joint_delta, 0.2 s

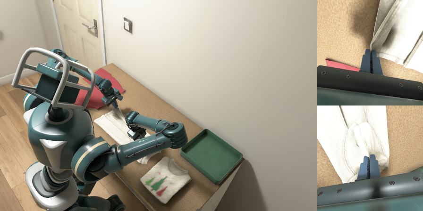R joints 112 31 -121 127 -107 65 8, 395 -102 71, 33 0 -94, 94 4 33, 4. L joints 107 51 -122 119 -109 62 -15, 454 216 49, 31 0 -95, -95 -4 -31, 3. Torso joints 333. Base. Camera -199 -705 1097, 56 48 -67, 71 -70 9

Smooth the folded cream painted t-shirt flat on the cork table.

R480493485526431506559503 L487526486561381495580498
